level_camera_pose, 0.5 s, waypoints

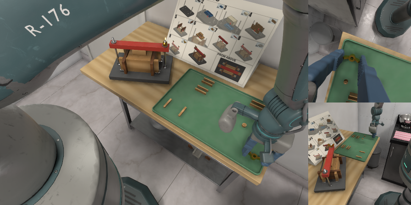R 267 577 230, 0 100 0, -83 0 57, 42. Camera 1412, -4 80 60, 100 5 0
R567644307500600500417500557042

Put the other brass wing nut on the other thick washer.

R546628327500600500400500504036
